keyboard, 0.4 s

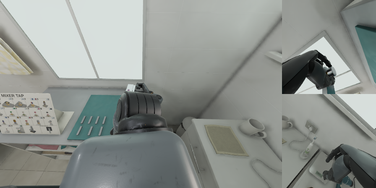R 519 391 -172, 0 100 0, 100 0 0, 15, tips 17 25 123, 25 68 125, 6 44 75, -13 40 66. L -59 531 580, -99 0 12, -12 19 -98, 13, tips 16 -25 123, 25 -66 125, 6 -44 72, -13 -40 64. Base. Head 85 46. Camera 683, 0 72 70, 100 0 0

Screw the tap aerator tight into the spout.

L> a1 w4 q30 x13 index 0 2 0 middle 0 0 -3 ring 0 0 -3
